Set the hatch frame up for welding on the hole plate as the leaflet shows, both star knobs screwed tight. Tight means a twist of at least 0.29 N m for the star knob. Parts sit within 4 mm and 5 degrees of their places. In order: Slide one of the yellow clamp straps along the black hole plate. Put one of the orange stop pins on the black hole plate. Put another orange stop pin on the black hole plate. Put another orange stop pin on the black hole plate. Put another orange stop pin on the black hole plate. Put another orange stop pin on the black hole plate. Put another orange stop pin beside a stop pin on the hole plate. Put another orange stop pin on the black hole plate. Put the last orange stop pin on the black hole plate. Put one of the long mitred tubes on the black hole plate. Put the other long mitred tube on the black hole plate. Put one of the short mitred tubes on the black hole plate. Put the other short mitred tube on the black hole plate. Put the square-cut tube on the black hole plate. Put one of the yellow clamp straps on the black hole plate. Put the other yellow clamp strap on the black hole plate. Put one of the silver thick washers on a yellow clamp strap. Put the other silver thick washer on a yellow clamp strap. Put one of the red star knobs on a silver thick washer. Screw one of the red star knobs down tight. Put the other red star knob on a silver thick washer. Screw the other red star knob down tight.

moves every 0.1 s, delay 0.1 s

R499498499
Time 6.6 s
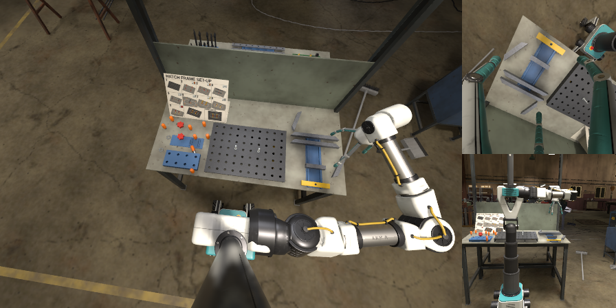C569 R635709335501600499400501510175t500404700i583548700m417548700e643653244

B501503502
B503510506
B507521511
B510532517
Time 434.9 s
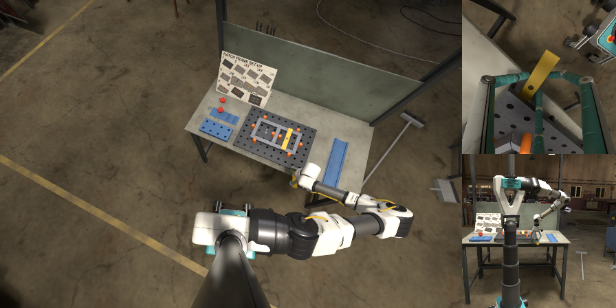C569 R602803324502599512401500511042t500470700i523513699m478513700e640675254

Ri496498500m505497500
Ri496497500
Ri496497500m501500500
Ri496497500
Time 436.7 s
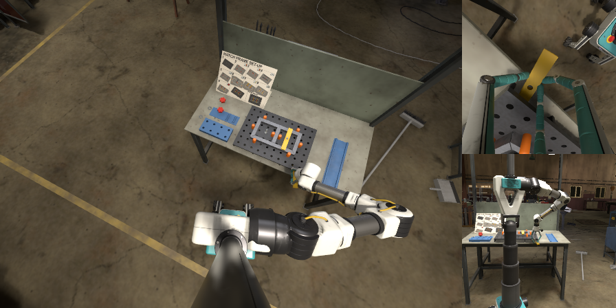C569 R602803323502599511401501511019t500471699i505507697m495508696e640675253

Rt500540485i474470481m523472484
Ri475470482m522471484
hold
Rt500541484i476470482m520471484
hold
Ri478469483m519470485
Rt500540485i466476478m532477479
R498497497501500500500
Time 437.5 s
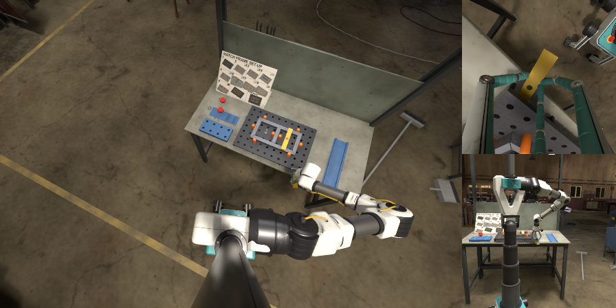C569 R602804323502599511401500511018t500471699i504507696m495507696e640675253

R498497494502500499500
R497496491503500499500
R497496490503500499500i467474477
R498496491503500500500
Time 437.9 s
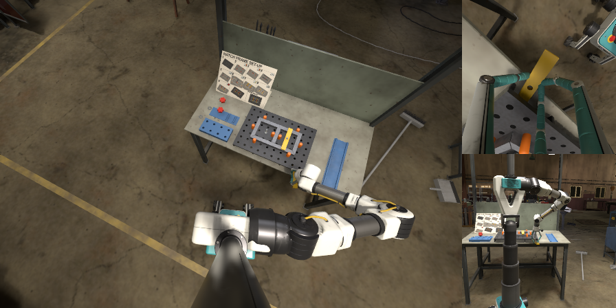C569 R601803322502599513401501511018t500472698i503508696m496509696e640674251

R498497492
R498497491502500500500
R497497491
R498497491i468473477
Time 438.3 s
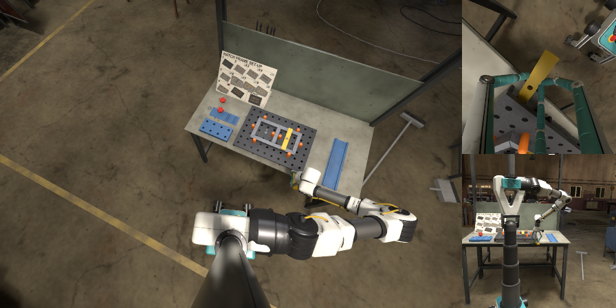C569 R601803320502599516401501511018t500472698i503508696m496509696e640673250

R498497491501500500500
R498498491
R498498491
R499497491
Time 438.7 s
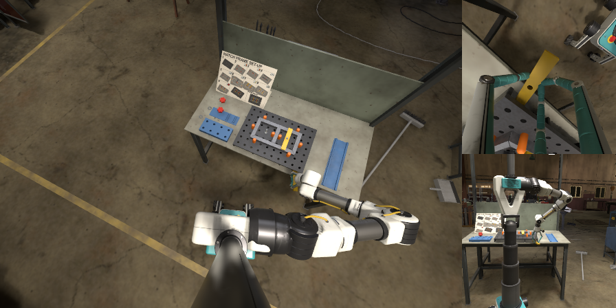C569 R601803317502599517401500511018t500472698i503508696m496508696e641672248

R499497492501500499500
R499497492
R498497492
R498497491
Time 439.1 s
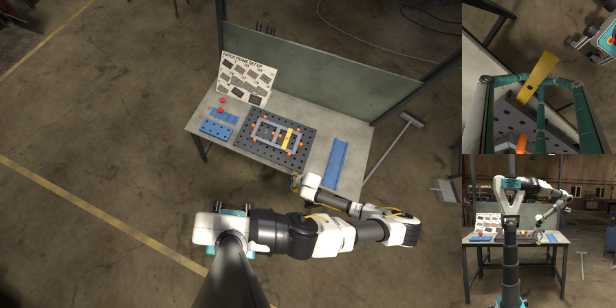C569 R601803315503598517401501511018t500472698i503508696m496509696e641671246

R497497492
R497497492
R497497492i469472477
R498497492501500500500
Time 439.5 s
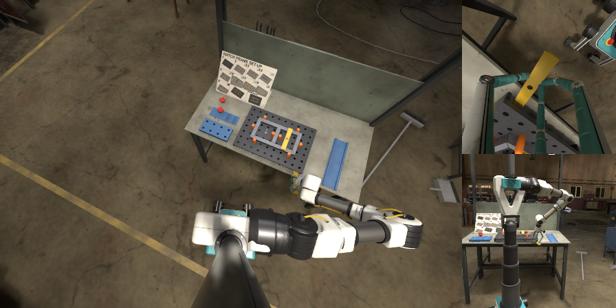C569 R600802312503598517401501511018t500472698i503508696m496508696e641671245

R498497491
R498497491
R498498491
R498498491
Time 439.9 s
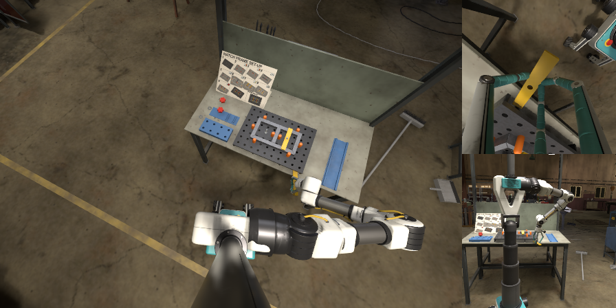C569 R600802310503598518401501511018t500472698i503508696m496508696e641670244

R498498491
R498497491
R498497491
R498497491501500500500
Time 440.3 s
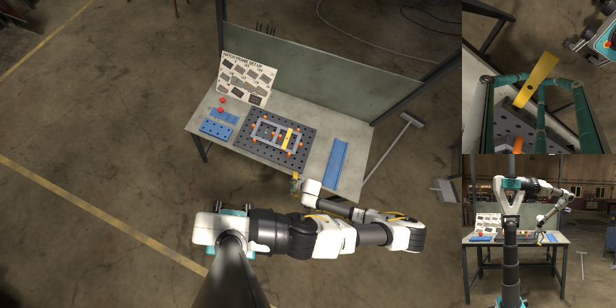C569 R600802308503598518401501511018t500472698i503508696m496508696e641669242

R497496491
R497496491502500500500
R497495491502500499500
R498494493503500499500t500539486i469471477
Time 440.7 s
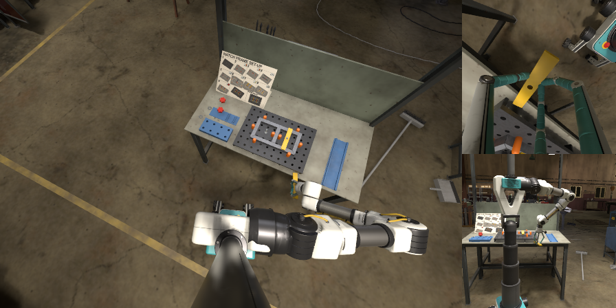C569 R599802305503598519401500511018t500472698i503508696m496508696e641668240

R498492495503500499500
R498491496503500500500
R498491496503500500500
R498491496504500500500
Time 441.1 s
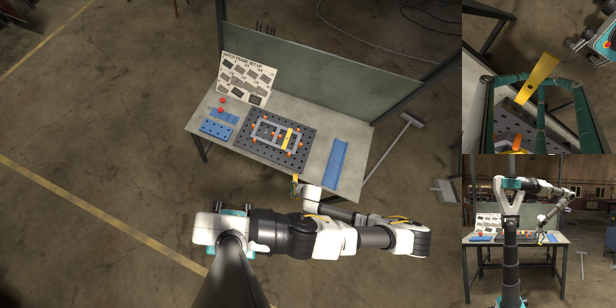C569 R599800303503597522401501511018t500472698i503508696m496508696e642666239

R498492496
R498494497
hold
R499497499501500499500
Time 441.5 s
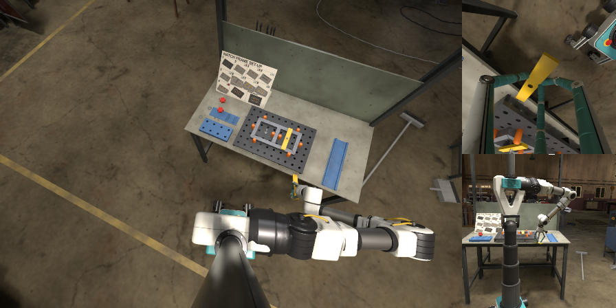C569 R599798303503597525401500511018t500472698i503508696m496508696e642664237

R499498499
Ri470470477
hold
hold
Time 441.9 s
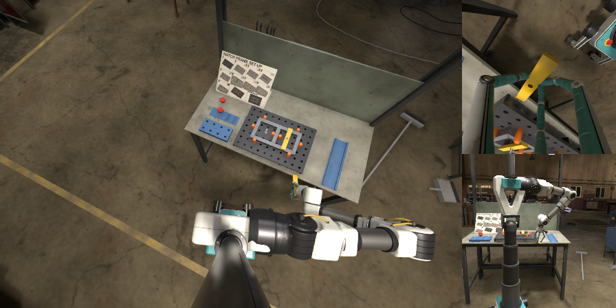C569 R599798303504597525401501511018t500472698i503508696m496508696e642665237

R499498499502500500500
R499498499504500499500
R500498498506500499500
R499498498507500499500
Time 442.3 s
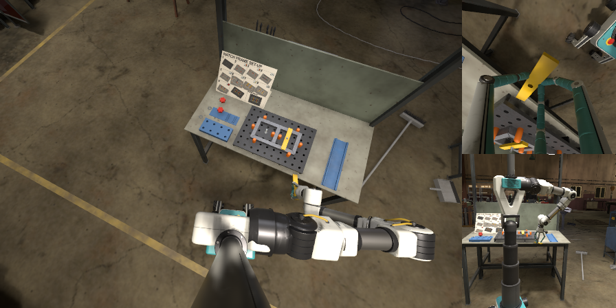C569 R599798303504596528401501511018t500472698i503508696m496508696e642664237

R499498498508500499500
R498498497508500499500
R499498498508500499500
R498498498506500499500
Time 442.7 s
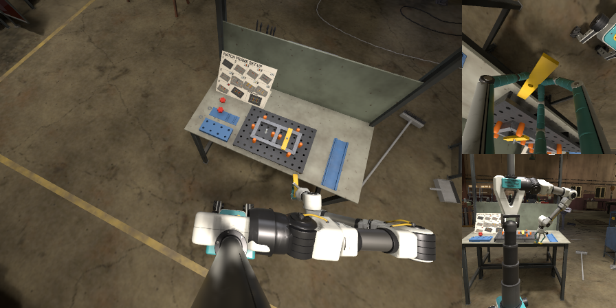C569 R599798303505593536401501511018t500472698i503508696m496508696e642664236

R499498499504500499500
hold
hold
R499497499501500500500
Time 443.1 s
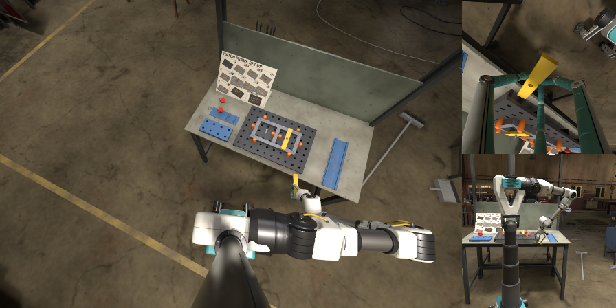C569 R599798303506592539401501511018t500472698i503508696m496508696e642664236

Ri470469477
hold
hold
hold
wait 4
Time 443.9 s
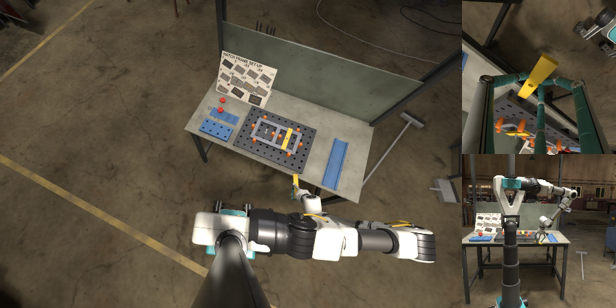C569 R599798303505592539401501511017t500472698i503508696m496508696e642664236

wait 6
R498497500
R498496500i471468477
R497495500
R498494499
R498492499i467476478
R499491499
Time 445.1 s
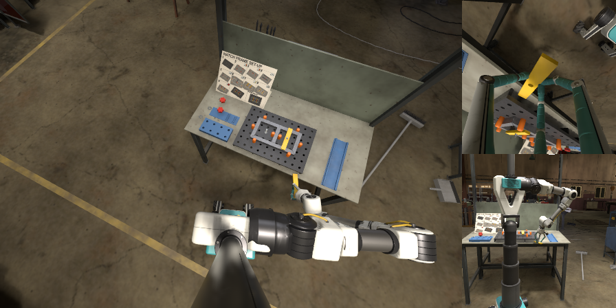C569 R599797303505592539401501511017t500472698i503508696m497508696e642664235

R499491500
R499491500
R498490500
R498490500
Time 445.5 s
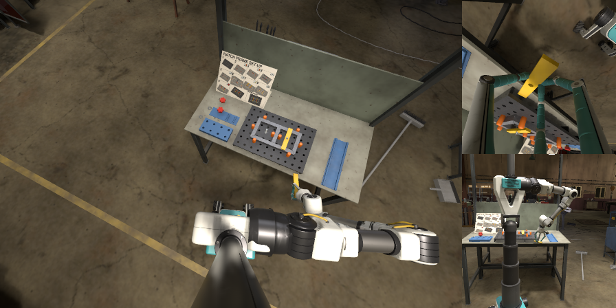C569 R599795303505592539401501511018t500472698i503508696m496508696e642662235

R498489499
R498490499
R498490499
R498490500
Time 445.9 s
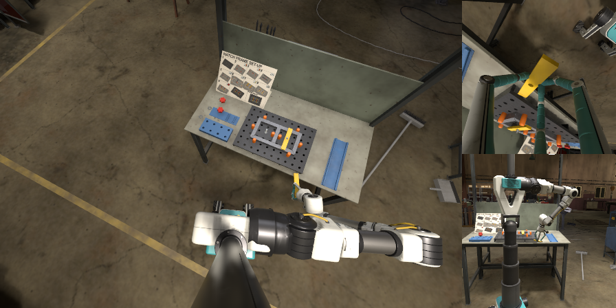C569 R599792303505592539401501511018t500472698i503508696m496508696e642660234

R498490500
R498490500
R498490499
R498490499
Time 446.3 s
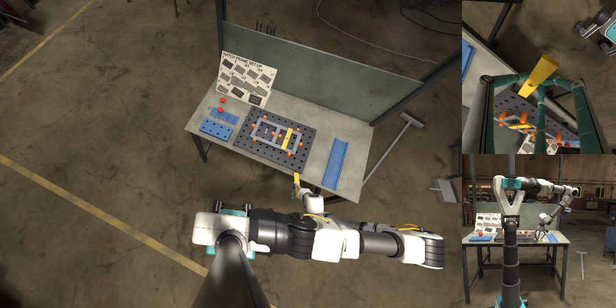C569 R599790303505592539401501511018t500472698i503508696m496508696e642659233

R498490499
R497490500
R497489500
R498489500
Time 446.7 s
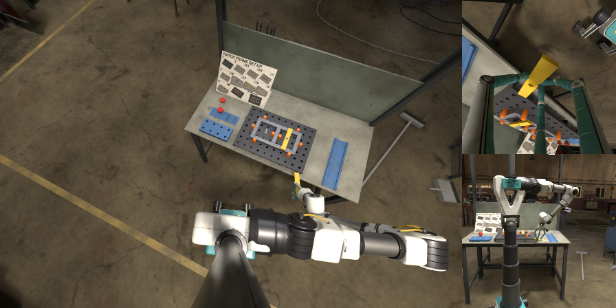C569 R598788303505592539401501511018t500472698i503508696m496508696e642657232

R499490499
R499490499
R498490500
R498490500
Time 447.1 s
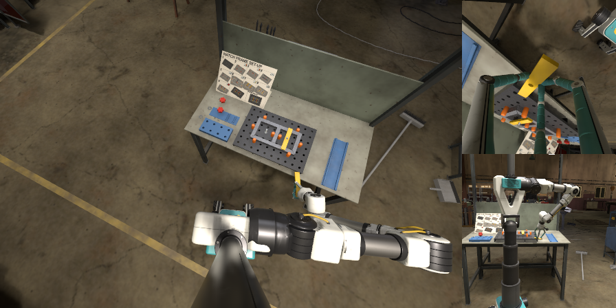C569 R598785303505592539401501511018t500472698i503508696m496508696e642655231

R498491500
R499491500
R500491500
R500491499
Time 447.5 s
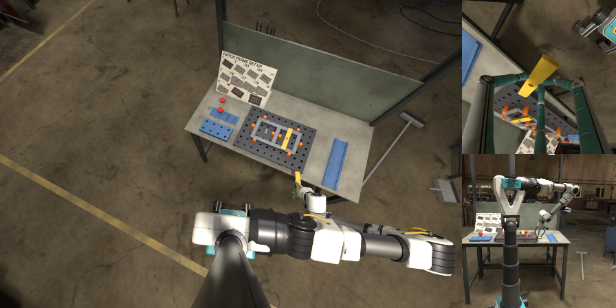C569 R598782303505592539401501511018t500472698i503508696m496508696e642653230

R499492499
R498493499
hold
R499495500
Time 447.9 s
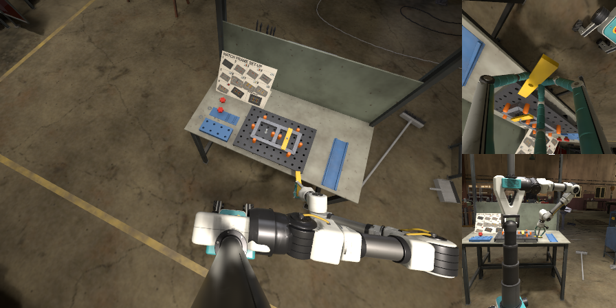C569 R598781303505592539401501511018t500472698i503508696m496508696e642652229

R499495500
hold
hold
hold
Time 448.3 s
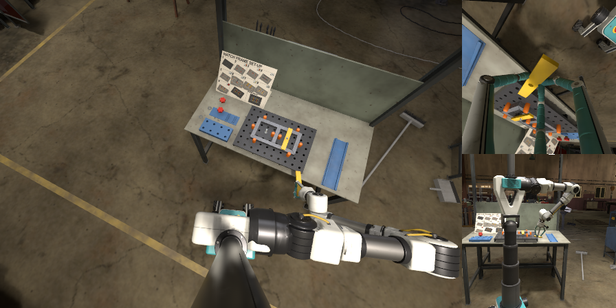C569 R598780303505592539401501511018t500472698i503508696m496508696e642651229

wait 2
R499497501
R499496503
R500495506
R500494507
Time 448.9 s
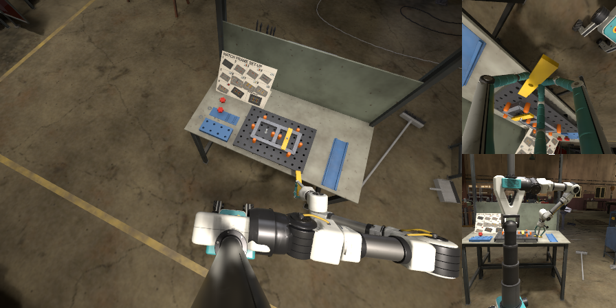C569 R598780304505592539401501511018t500472698i503508696m496508696e642651229

R501493509501501500500
R501492510
R501491512501501499500
R500490514501501499500
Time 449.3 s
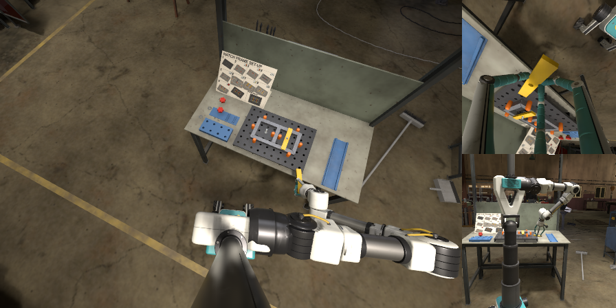C569 R599778308506592540401501512018t500472698i503508696m496508696e642651230

R500489516501502499500
R501488518
R501487520501502499500
R501487522501502499500
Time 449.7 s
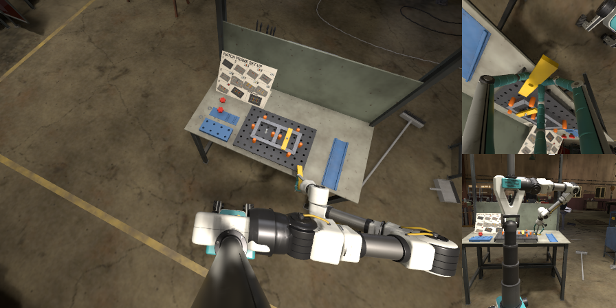C569 R600775313507591540401501514018t500472698i503508696m496508696e642652231

R500486525501503499500
R500486526
R497486527501503499500
R494488529502503499500
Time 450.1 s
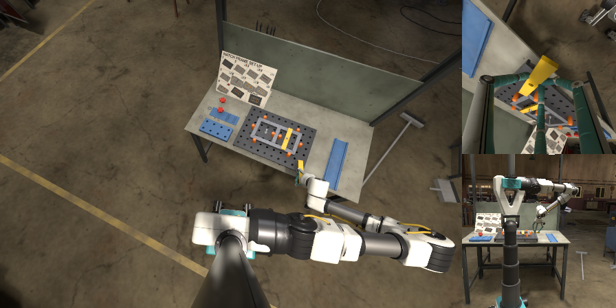C569 R601772321508591540401502516018t500472698i503508696m496508696e642654232

R489490530502503499500
R486491531502503499500
R483492532502503499500
R481494532501504499500
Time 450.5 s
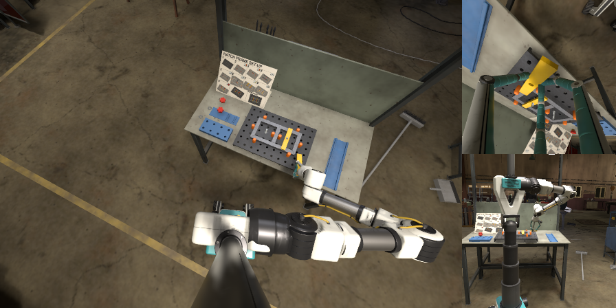C569 R598769331510591541402502520018t500472698i503508696m496509696e642660238

R479495532502504499500e496524530
R478495531501504499500
R478495530502503499500
R478496530502503499500
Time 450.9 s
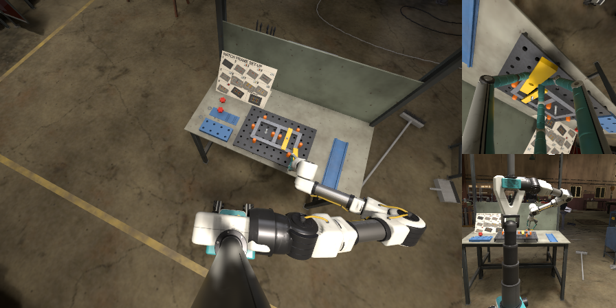C569 R592768341512590542403502524018t500472698i503508696m496509696e641669247

R477496530502503499500
R477495532501504499500
R477494533501504499500
R476493533501504499500
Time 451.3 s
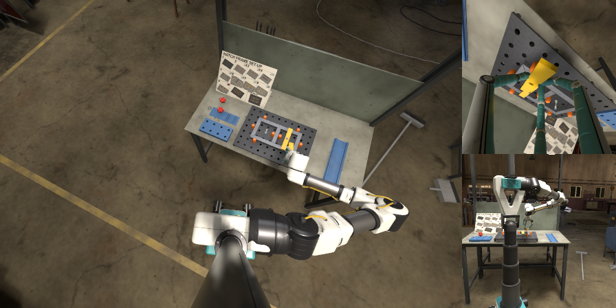C569 R584768353515589542404503528018t500472698i503508696m496509696e637679261

R476493533502503499500
R475493532502503499500
R476494530502503499500
R476495529502503499500
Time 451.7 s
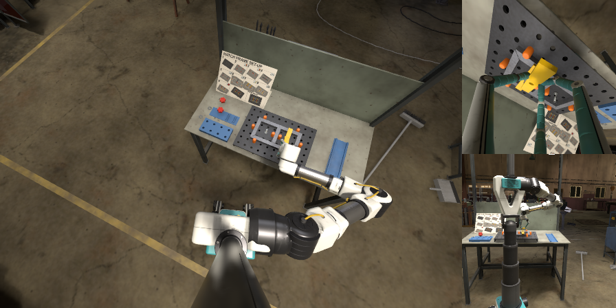C569 R578766363517589543405503531018t500472698i503508696m496509696e633684270

R478497527502503499500
R480499526501503499500
R482501525501503499500
R483502525
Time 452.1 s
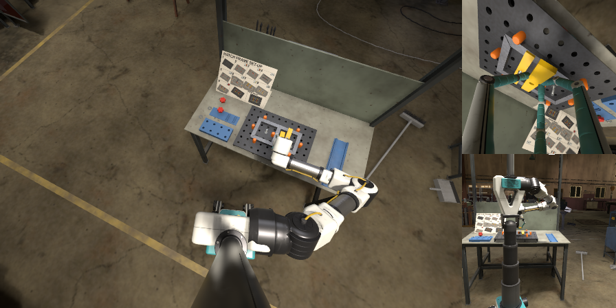C569 R572766372519588543406503535018t500472698i503508696m496509696e627689280

R483503524502502499500e484507523
R483503524502502499500
R484503523
R484502523501502499500
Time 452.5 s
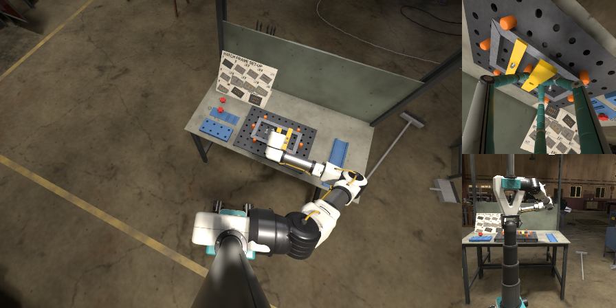C569 R567768380521588543407504537018t500472698i503508696m496509696e621692288

R485502520
R485501519501502500500
R487501518
R488501517
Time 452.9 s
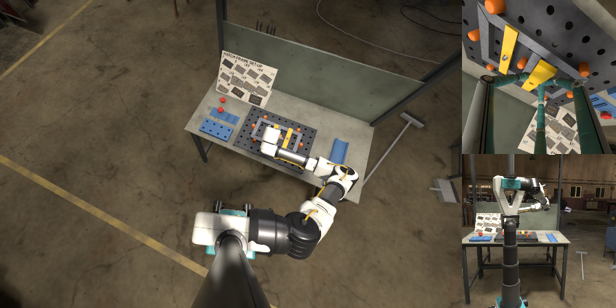C569 R563769387522588543408504539018t500472698i503508696m496509696e616695294

R488501515501501499500
R489501514501501499500
R490501513
R490500512501501500500
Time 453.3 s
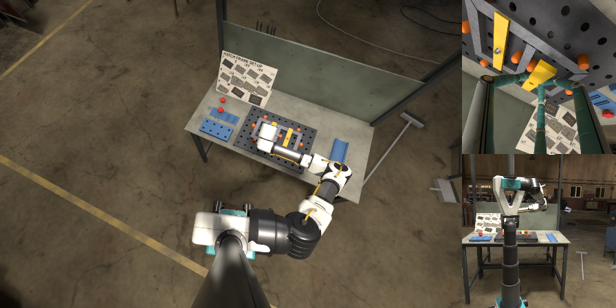C569 R560771393523587543408504540018t500472698i503508696m496509696e611696299

R491501511
R491501509501501500500
R492501508501501499500
R493499507
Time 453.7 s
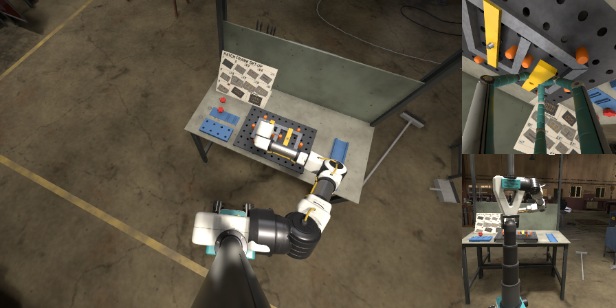C569 R557772397523587543409503541018t500472698i503508696m496509696e606698302

R494499506
R495498505
R495499504
R496499503
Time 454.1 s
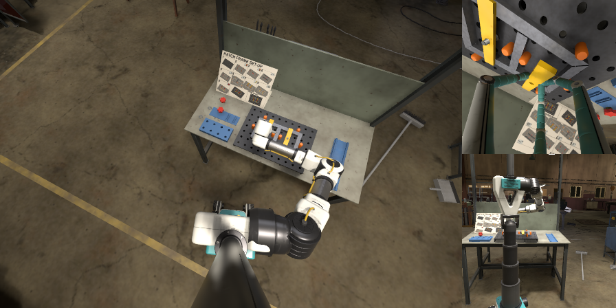C569 R556772399524587543409504542018t500472698i503508696m496509696e605698304

R496498501
hold
hold
hold
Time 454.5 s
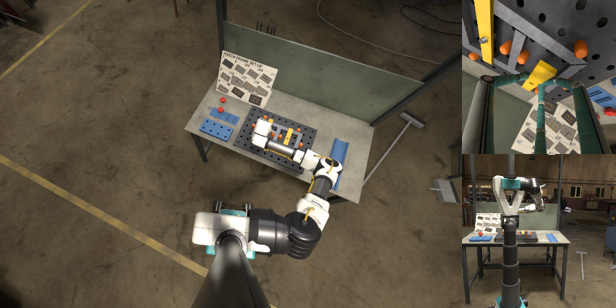C569 R555772400524587544409504542018t500472698i503508696m496509696e604698304

R499499499501501500500
R499500499501501499500
R499501498
R498501498501500499500
R499502498502500499500
